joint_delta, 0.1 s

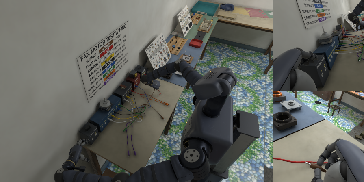R joints 80 56 -117 72 -108 92 9, 456 -567 45, 16 -39 -91, -93 -37 0, 0, tips 18 34 107, 19 56 108, 7 44 68, -10 42 60, -22 40 54. L joints 64 31 -56 28 132 -85 -75, 638 241 152, -16 -58 -80, -44 76 -47, 96, tips 15 12 123, 21 -106 124, 4 -106 125, -13 -107 122, -28 -104 102. Torso joints 736. Camera 188 613 1166, 25 -67 -70, -93 -37 1

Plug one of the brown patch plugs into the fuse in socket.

R500500500500500500500499t500504499i500496498m500500500l500500500 L500500500501500500500500
